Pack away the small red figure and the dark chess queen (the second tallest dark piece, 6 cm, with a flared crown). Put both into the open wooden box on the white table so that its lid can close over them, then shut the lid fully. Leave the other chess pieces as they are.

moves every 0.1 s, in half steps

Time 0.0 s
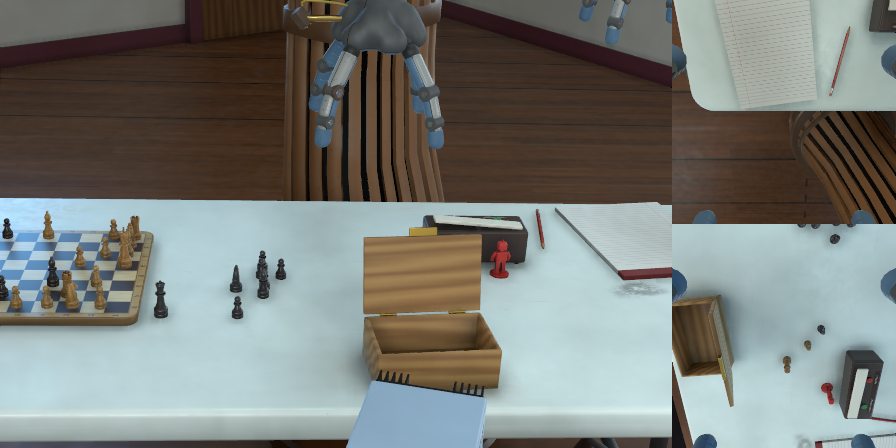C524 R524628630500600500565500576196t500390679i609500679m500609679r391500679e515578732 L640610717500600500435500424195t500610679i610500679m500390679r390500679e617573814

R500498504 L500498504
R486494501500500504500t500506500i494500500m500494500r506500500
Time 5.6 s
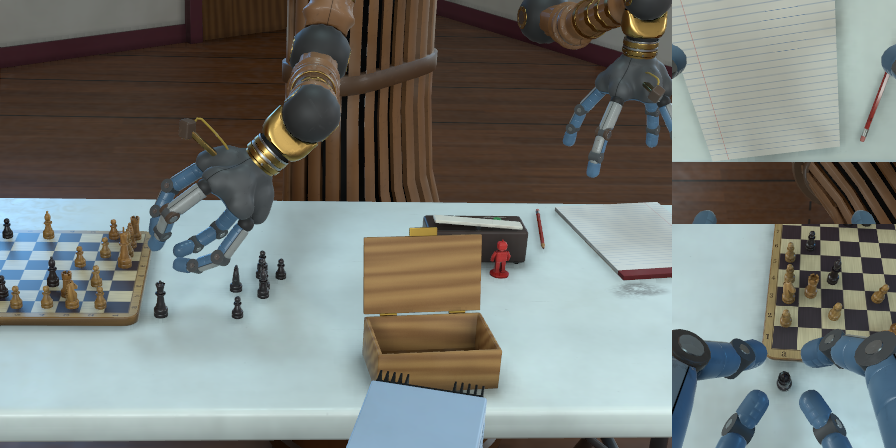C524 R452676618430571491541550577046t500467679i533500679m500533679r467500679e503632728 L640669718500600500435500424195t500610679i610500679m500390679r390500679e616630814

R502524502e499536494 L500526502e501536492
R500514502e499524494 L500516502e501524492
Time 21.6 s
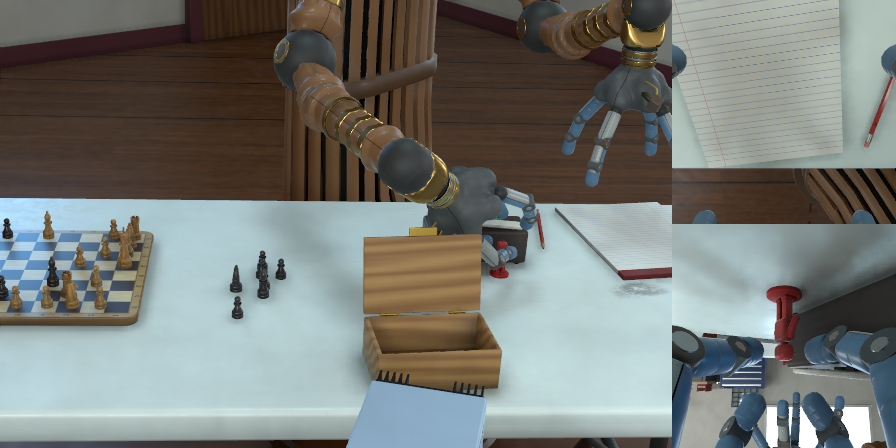C524 R581685664564557552487442580054t500464679i537500679m500537679r463500679e497633723 L640673717500600500435500424195t500610679i610500679m500390679r390500679e617636813

R507510509t500508500i492500500m500492500r508500500
Rt500512500i489500500m500488500r512500500
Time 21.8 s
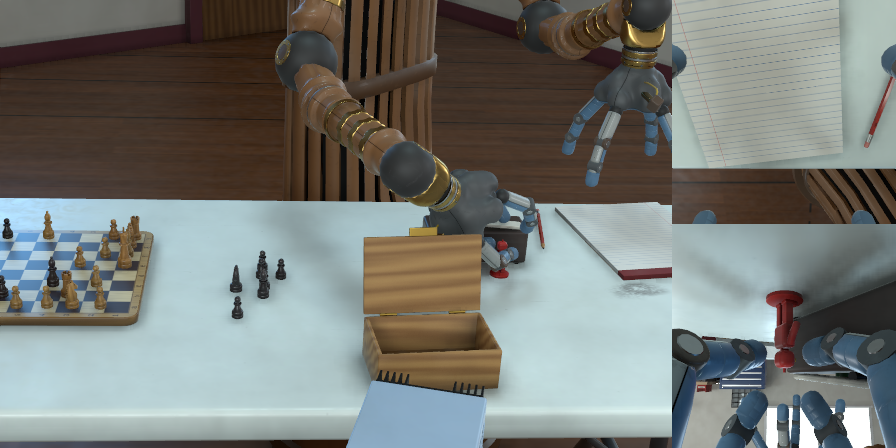C524 R582687664564557552487442580044t500469679i533500679m500533679r468500679e497634724 L640673717500600500435500424195t500610679i610500679m500390679r390500679e617635813

Rt500512500i488500500m500488500r512500500
Rt500511500i488500500m500488500r513500500
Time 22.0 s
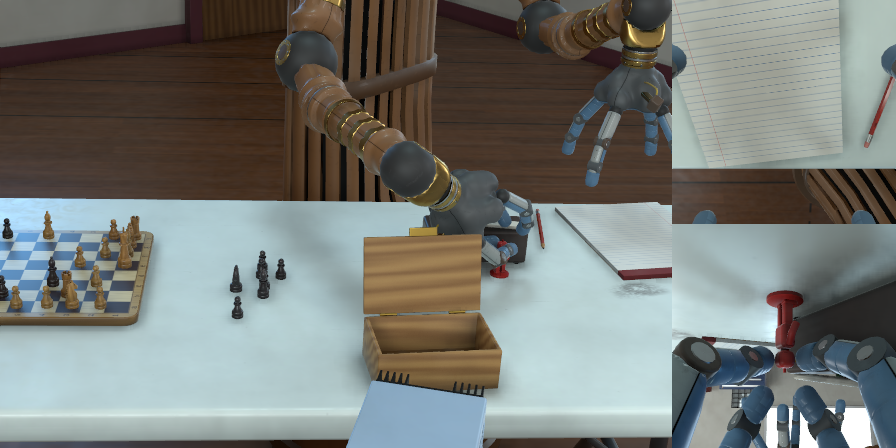C524 R582686664564557552487442581029t500477679i526500679m500525679r475500679e497634724 L640673717500600500435500424195t500610679i610500679m500390679r390500679e616635813

Rt500502499i496500498m500496498r504500498
Rt500505497i492500496m500492496r508500496
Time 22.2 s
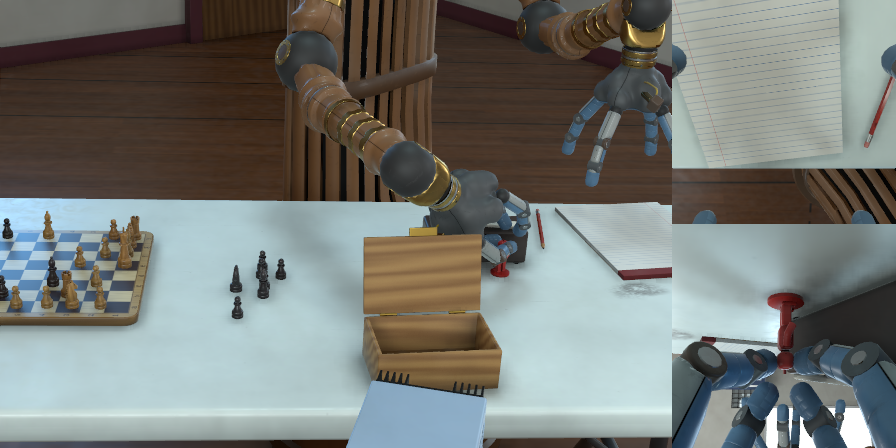C524 R582686664564557552487442581023t500478679i523501678m500521678r480500678e497634724 L640673717500600500435500424195t500610679i610500679m500390679r390500679e616636813

Rt500507496i489499494m500490494r510500494
hold
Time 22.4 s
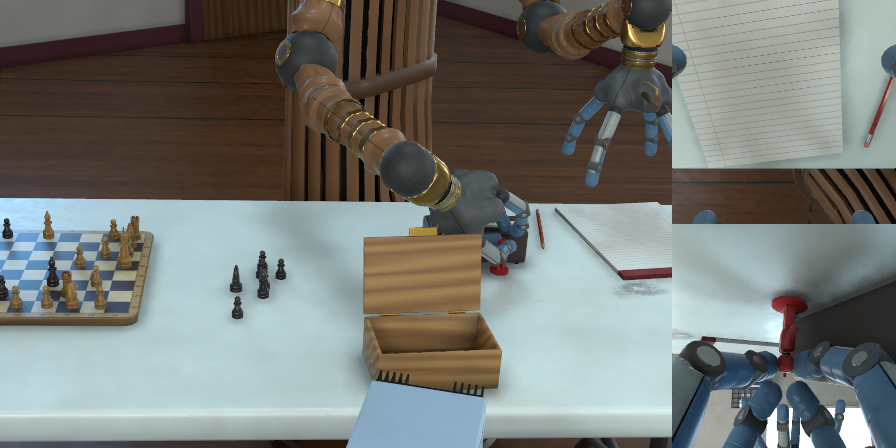C524 R582686664564557552487442581014t500481677i520502677m500515675r486500675e497634724 L640673717500600500435500424195t500610679i610500679m500390679r390500679e617636813

R500486504i492497496
R500472504
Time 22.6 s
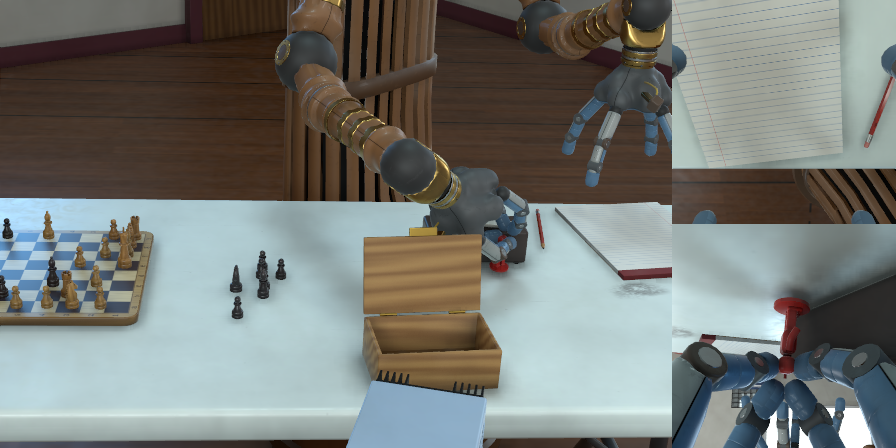C524 R582685664564557552487442581011t500482677i520503677m500512674r488500674e497634724 L640673717500600500435500424195t500610679i610500679m500390679r390500679e617636813

R500456502i492495496
R500444502i492494497e489492491
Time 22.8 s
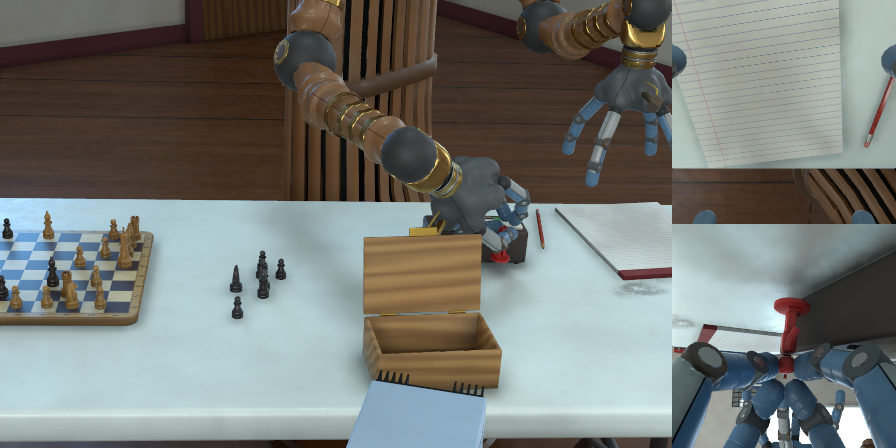C524 R582680664564558551487442581011t500482677i520503677m500512674r488500674e497634724 L640673717500600500435500424195t500610679i610500679m500390679r390500679e617636813

R500442504e487492489
R500452504
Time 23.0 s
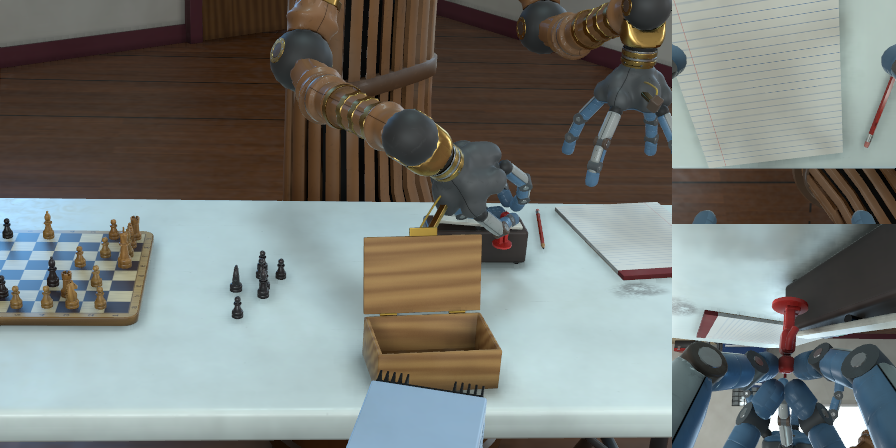C524 R582674664564558551487443581012t500481677i520502678m500512674r488500674e495633724 L640673717500600500435500424195t500610679i610500679m500390679r390500679e617636813

R500472502
hold
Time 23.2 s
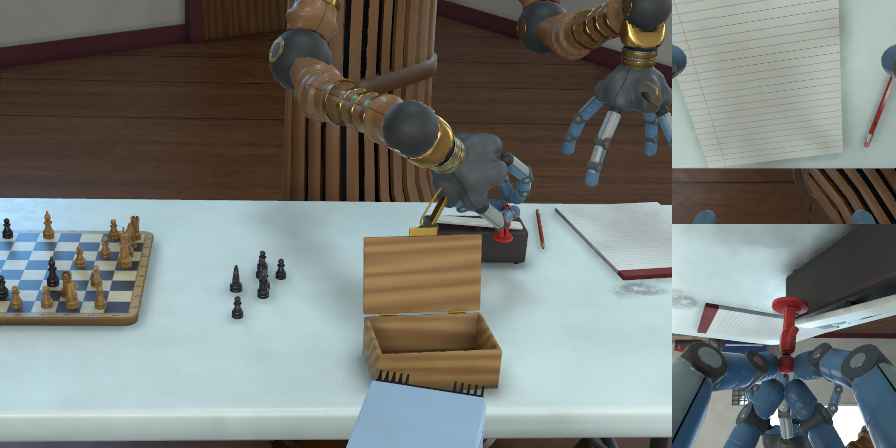C524 R582671664564558551487443581012t500481678i520502678m500512674r488500674e495633724 L640673717500600500435500424195t500610679i610500679m500390679r390500679e617636813

hold
hold
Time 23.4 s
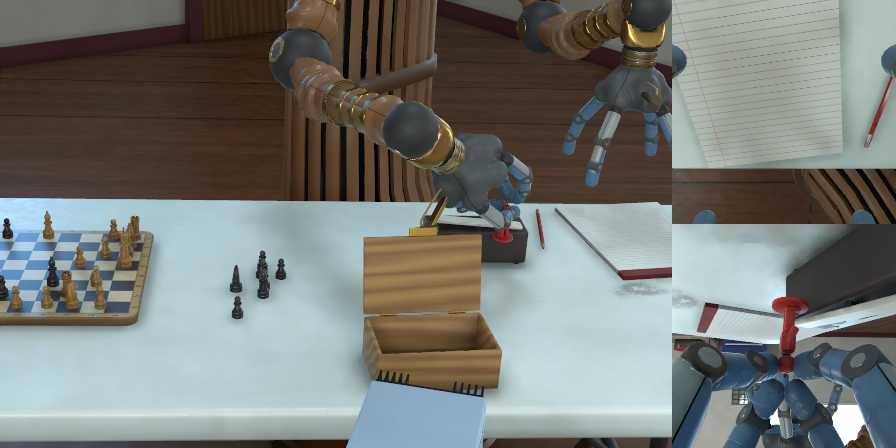C524 R582672664564557552487442581012t500481678i520502678m500512674r488500674e495633723 L640673717500600500435500424195t500610679i610500679m500390679r390500679e617636813

hold
Rt500506497i492493496
hold
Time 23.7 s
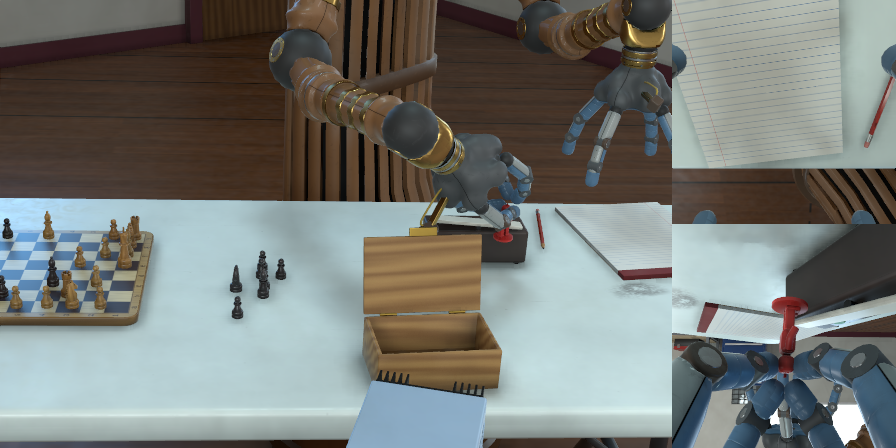C524 R582672664564557552487442581012t500481678i520502678m500512674r488500674e495633723 L640673717500600500435500424195t500610679i610500679m500390679r390500679e617636813

hold
hold
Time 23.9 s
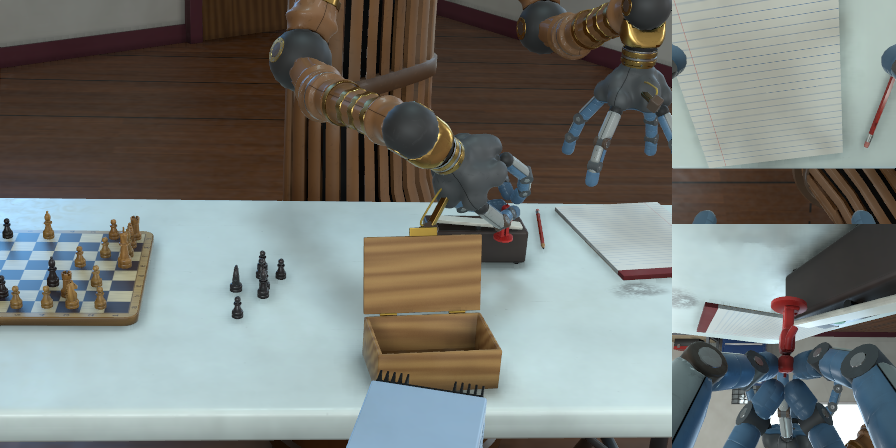C524 R582672664564557552487442581012t500481678i520502678m500512674r488500674e495633723 L640673717500600500435500424195t500610679i610500679m500390679r390500679e617636813

R497478490
R492456475
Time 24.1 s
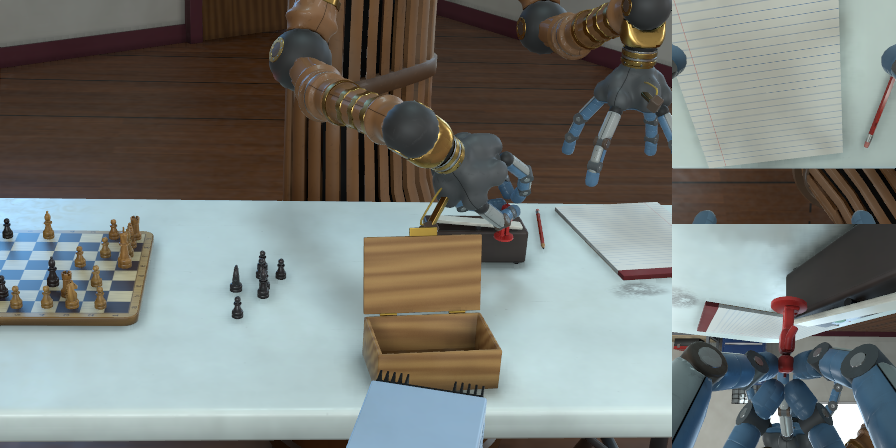C524 R582670663564557552487442581012t500481678i520502678m500512674r488500674e494632722 L640673717500600500435500424195t500610679i610500679m500390679r390500679e617636813

R482440448498502504500
R476430426495504510500
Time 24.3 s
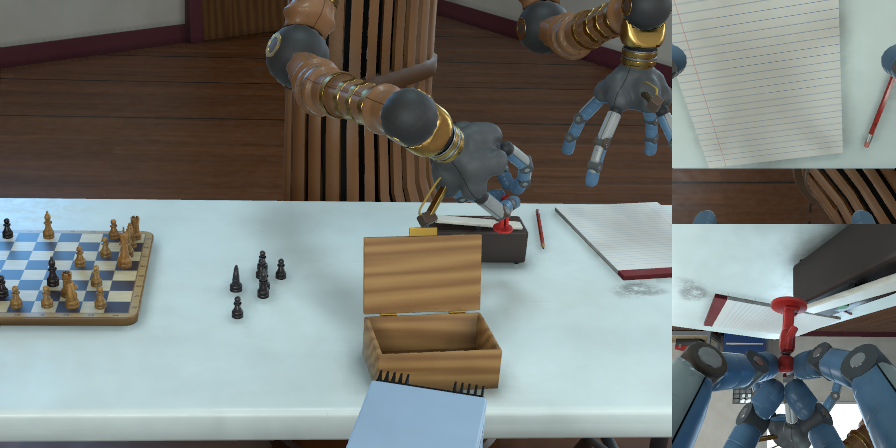C524 R580664658563558551488443581012t500481678i520502678m500512674r488500674e493629717 L640673717500600500435500424195t500610679i610500679m500390679r390500679e617636813

R471426411491510517500e477436420
R472430407488516525500e476432424
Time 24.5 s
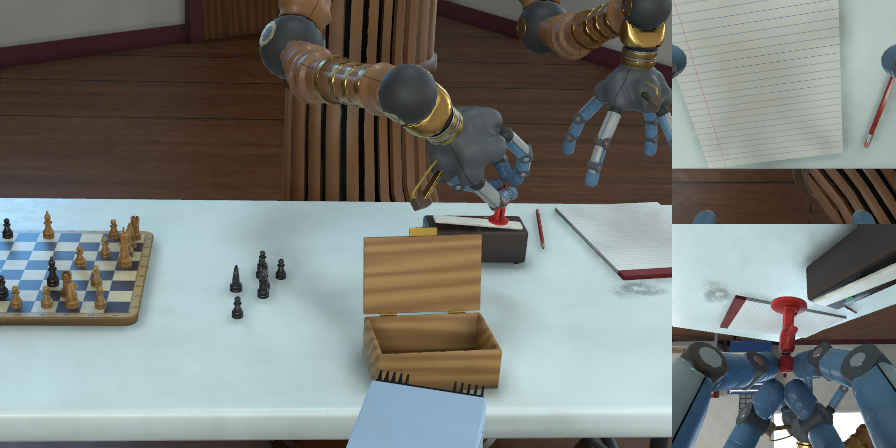C524 R577656647561564547494444583012t500481678i520502678m500512674r488500674e490622709 L640673717500600500435500424195t500610679i610500679m500390679r390500679e616636813

R470434403485520533500e480428424
R470438403483520537500e488424425 L500498504
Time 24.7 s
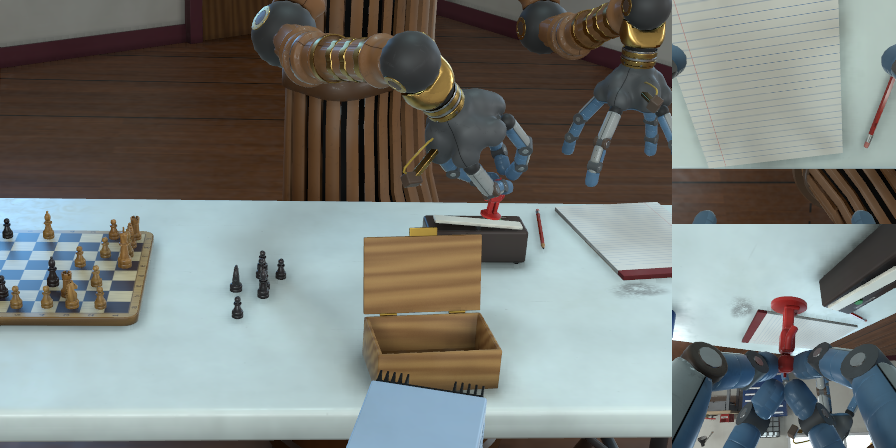C524 R573649636555573539507449586012t500481678i520502678m500512674r488500674e488614700 L640673717500600500435500424195t500610679i610500679m500390679r390500679e616636813

R468444401483522539500e494420427
R467454397481522539500e504418430
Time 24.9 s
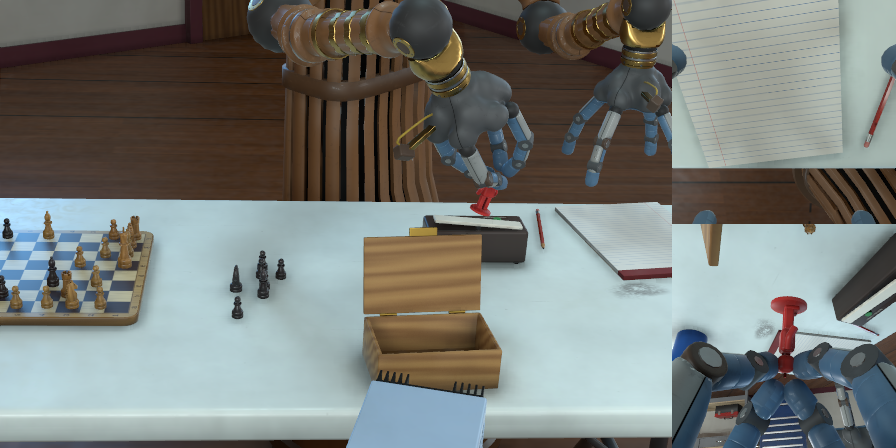C524 R570644624546583531521456587012t500481678i520502678m500512674r488500674e487605692 L640673717500600500435500424195t500610679i610500679m500390679r390500679e616636813

R463474394481522541500e511422437
R459498396481524541500e519430443
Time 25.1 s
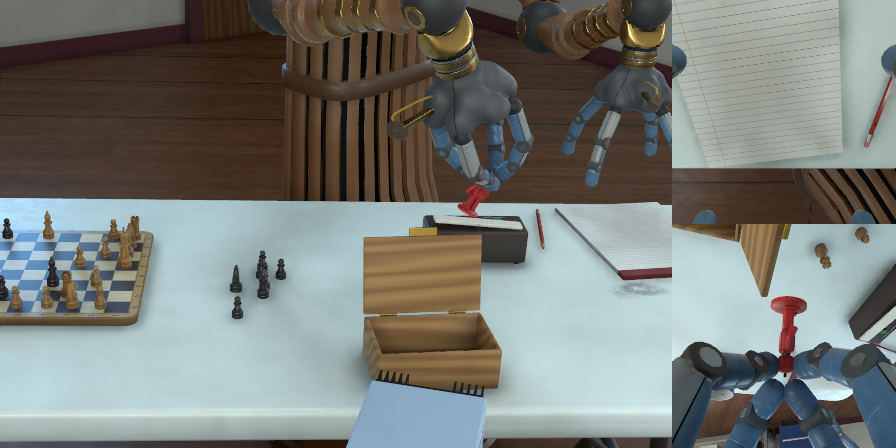C524 R565641612535591522534466588012t500481678i520502678m500512673r488500674e488596685 L640673717500600500435500424195t500610679i610500679m500390679r390500679e616636813

R454532408481522541500
R448560421481520539500
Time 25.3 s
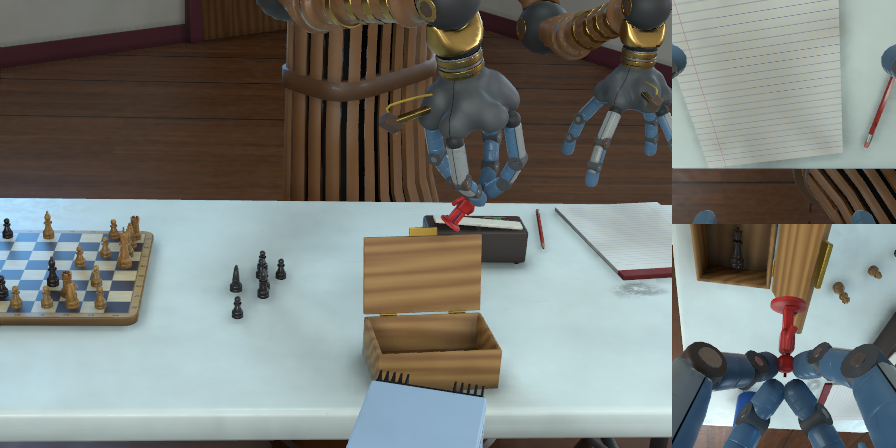C524 R560644600523596513545477586012t500481678i520502678m500512673r488500674e490590680 L640673717500600500435500424195t500610679i610500679m500390679r390500679e616636813

R443580437481520535500
R444588447483518531500
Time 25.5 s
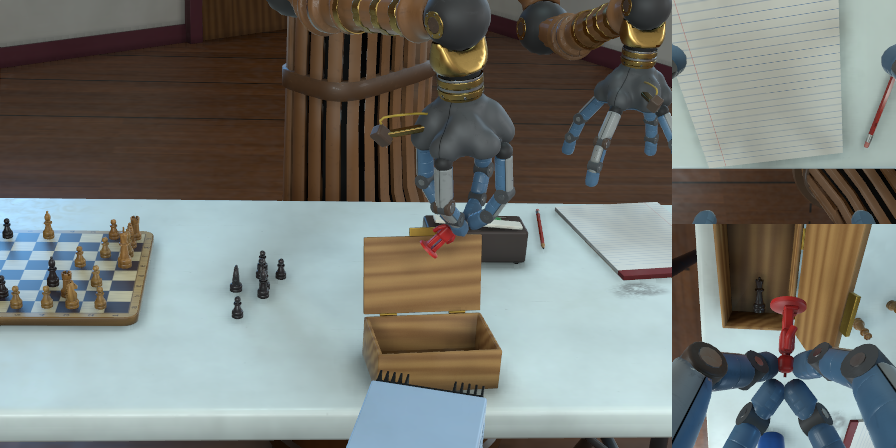C524 R554653592511599506554489584012t500481678i520502678m500512673r488500674e493589679 L640673717500600500435500424195t500610679i610500679m500390679r390500679e616636814

R449588460488510523500
R458580470491506513500
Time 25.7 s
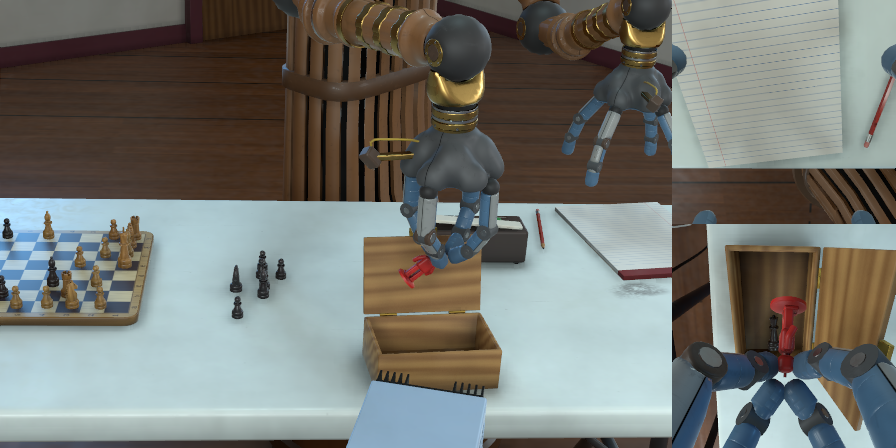C524 R548662587502600503558497582012t500481678i520502678m500512673r488500674e496589678 L640672717500600500435500424195t500610679i610500679m500390679r390500679e616636814

R471564486
R484544497
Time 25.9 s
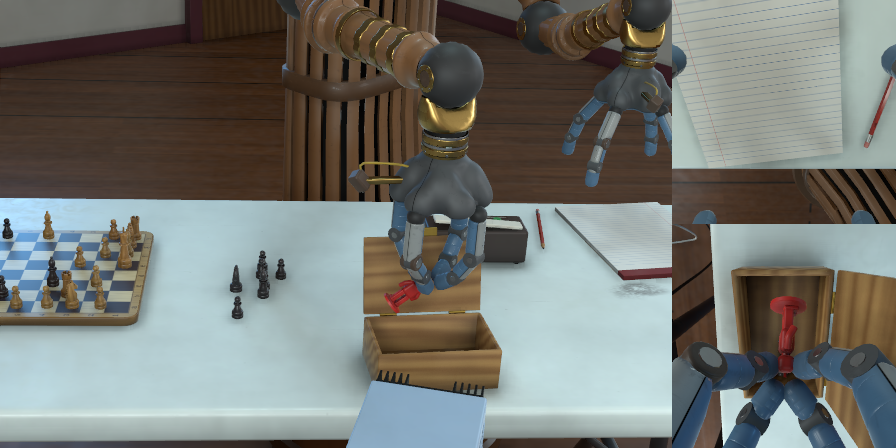C524 R545670584501600501559499581012t500481678i520502678m500512673r488500674e498590678 L640673717500600500435500424195t500610679i610500679m500390679r390500679e616636814

R494524503
hold
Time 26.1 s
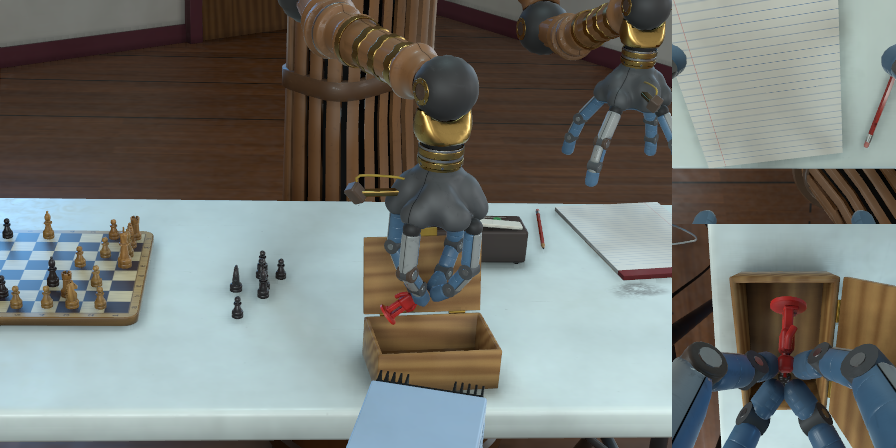C524 R544673584500600501559499581012t500481678i520502678m500512673r488500674e499591678 L640673717500600500435500424195t500610679i610500679m500390679r390500679e616636814

hold
hold
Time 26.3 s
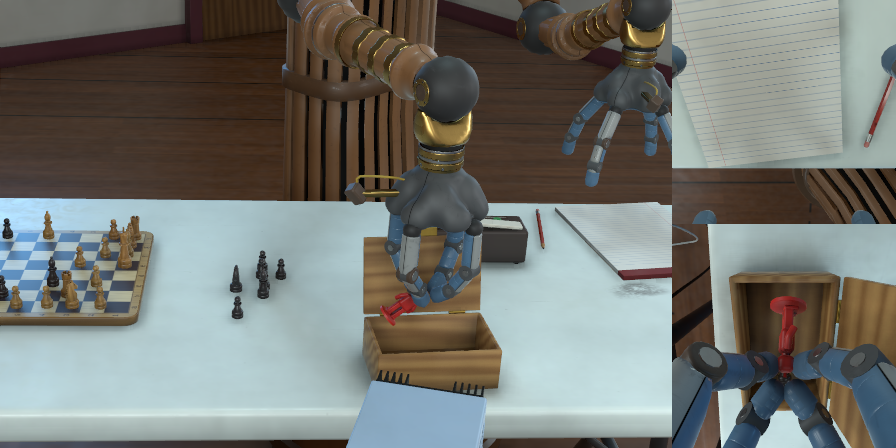C524 R544673584500600500559500581012t500481678i520502678m500512673r488500674e499592679 L640673717500600500435500424195t500610679i610500679m500390679r390500679e616636814

R498516504e510494495
R498534504
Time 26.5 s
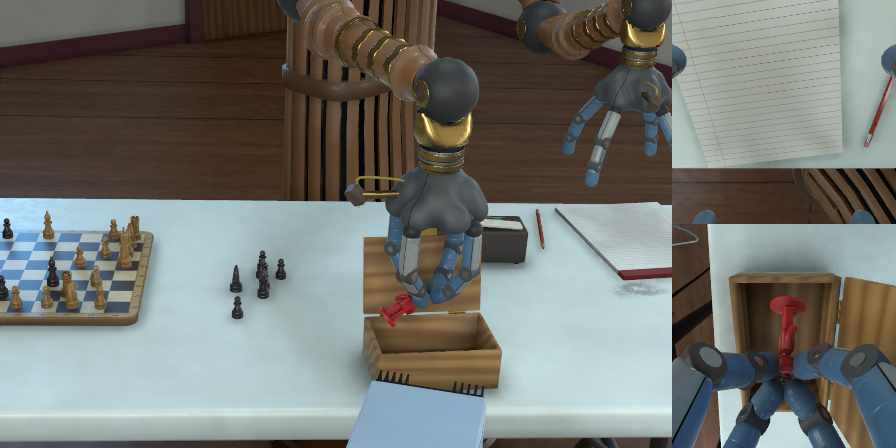C524 R544675584500600500559500581012t500481678i520502678m500512673r488500674e499592678 L640672717500600500435500424195t500610679i610500679m500390679r390500679e616636814

R498548504
R500558504
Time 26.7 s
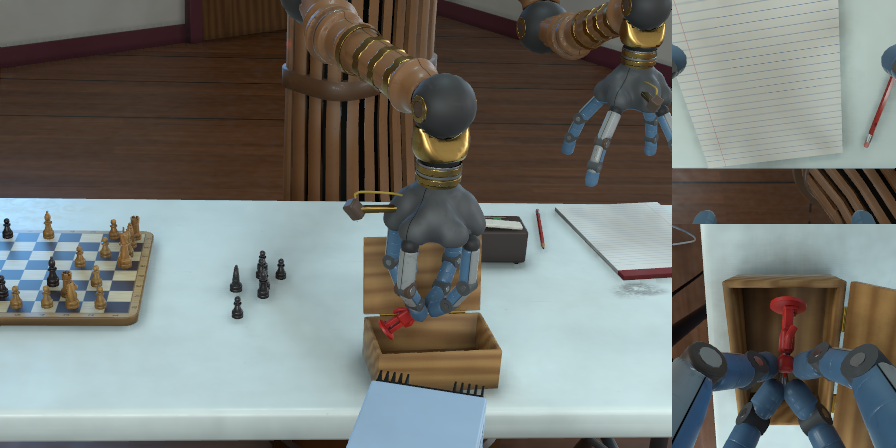C524 R543680584500600500559500581012t500481678i520502678m500512673r488500674e501593679 L640673717500600500435500424195t500610679i610500679m500390679r390500679e616636814

R500552504498498502500
R500538504
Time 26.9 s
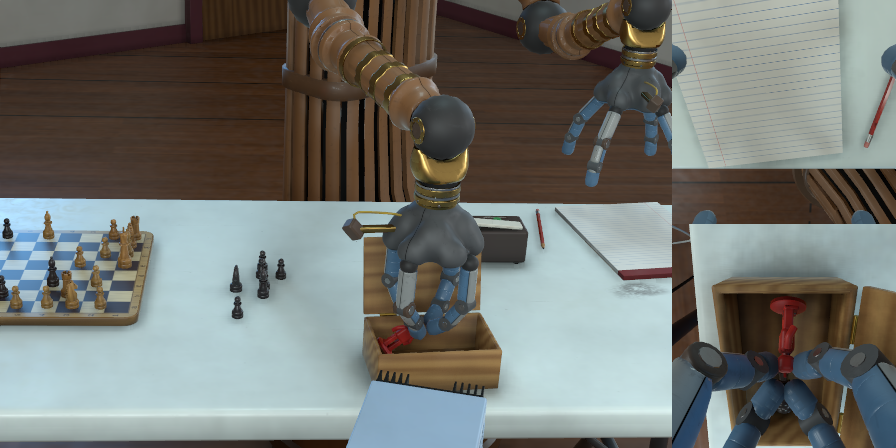C524 R543687584500600500559500581012t500481678i520502678m500512673r488500674e504594679 L640673717500600500435500424195t500610679i610500679m500390679r390500679e616636814

R504522504498500500500
R508514505
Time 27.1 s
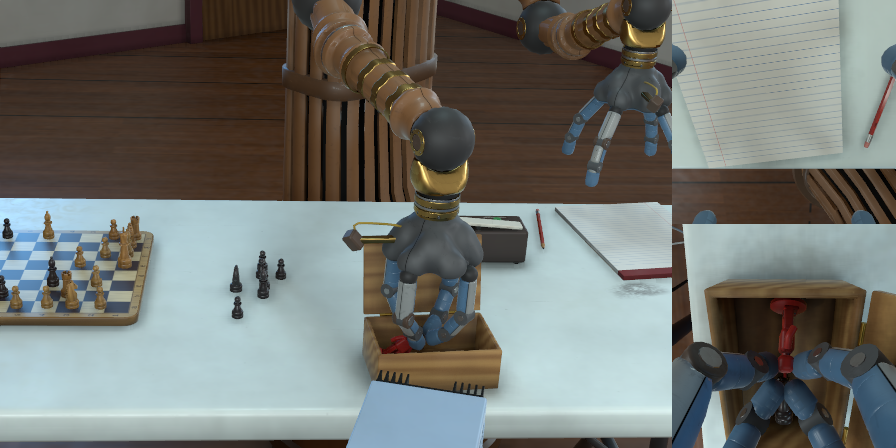C524 R544690584500600500559500581012t500481678i520502678m500512673r488500674e505595679 L640673717500600500435500424195t500610679i610500679m500390679r390500679e616636814

R508512505
R508512505
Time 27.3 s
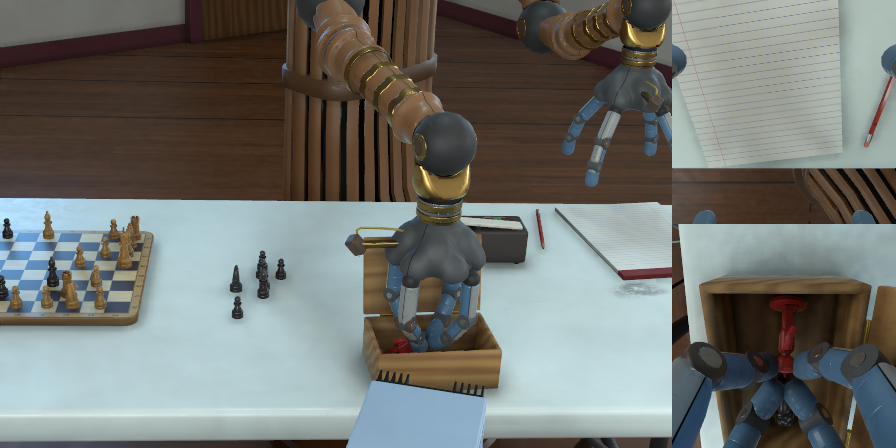C524 R545691584500600500559500581011t500481678i520502678m500512673r488500674e506595679 L640672717500600500435500424195t500610679i610500679m500390679r390500679e616636814

R506512504
R506512504t500504498i494496497
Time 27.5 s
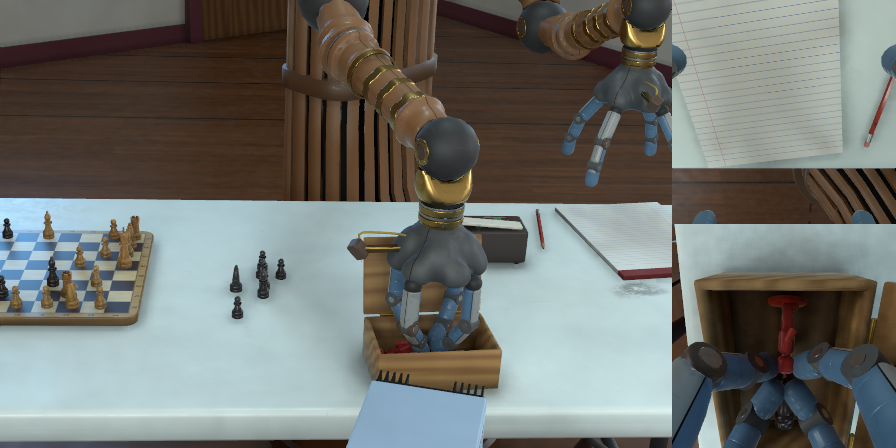C524 R545693584500600500559501581011t500482677i520502678m500512673r488500674e508596679 L640673717500600500435500424195t500610679i610500679m500390679r390500679e616636814

R504508504t500501499i498498499m500499500r501500500
R500502504t500499500i501500500m500501500r499500500
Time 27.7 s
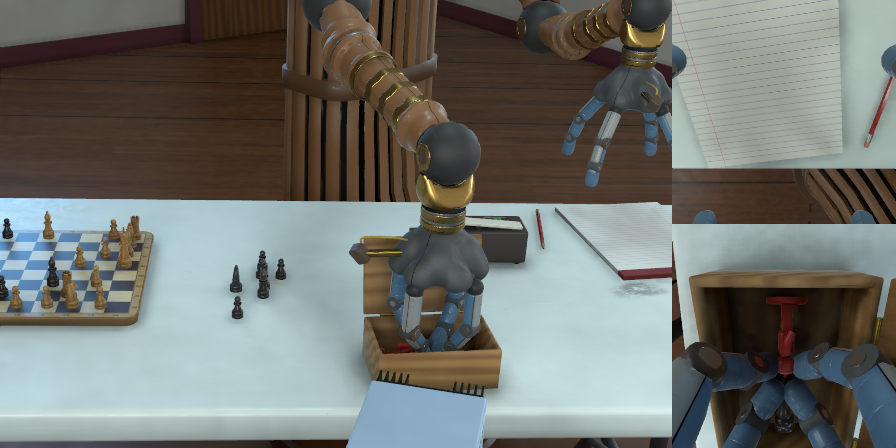C524 R546695584500600500559500581012t500481678i520502678m501512674r488500674e509596679 L640673717500600500435500424195t500610679i610500679m500390679r390500679e616636814

Rt500498500i501500500m500502500r498500500
Rt500498500i502500500m500503500r497500500
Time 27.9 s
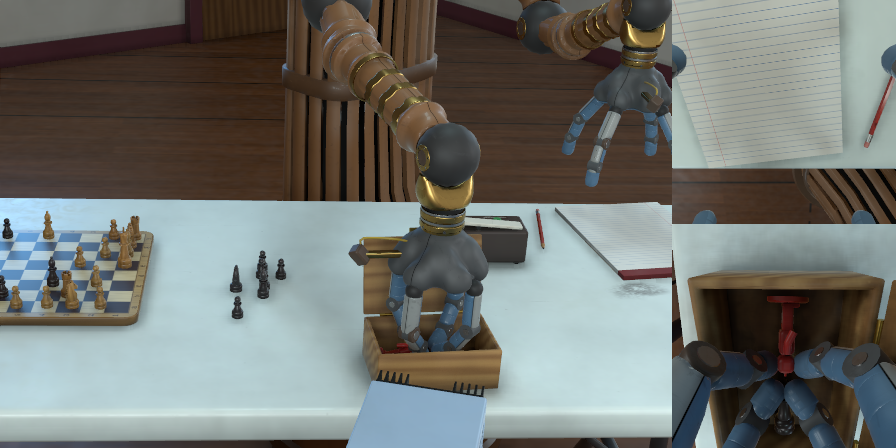C524 R546695584500600500559501581014t500480678i522502678m501513674r487499674e509596679 L640673717500600500435500424195t500610679i610500679m500390679r390500679e616636814

Rt500498500i502499500m500503500r497500500
Rt500495500i505499500m500506501r494500501
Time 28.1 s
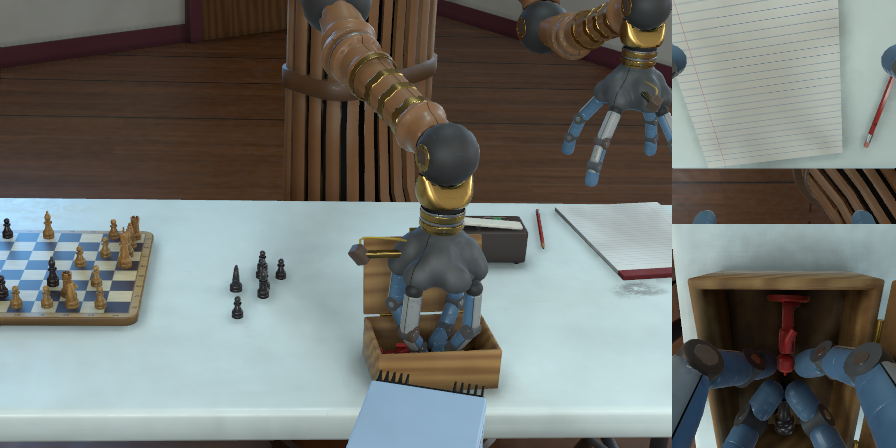C524 R546695584500600500559501581017t500478678i523502678m501515674r486499674e509596679 L640673717500600500435500424195t500610679i610500679m500390679r390500679e616636814

Rt500495500i505498500m500508503r491500503
Rt500496501m499509504r490500504
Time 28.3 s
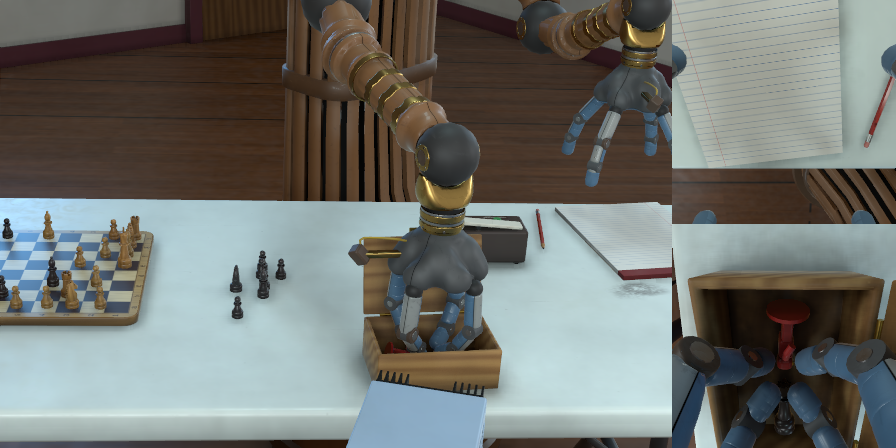C524 R546695584500600500559501581025t500475678i526501678m501519675r481499675e509596679 L640673717500600500435500424195t500610679i610500679m500390679r390500679e616636814

Rt500498501i502499501m499508504r492500504
hold
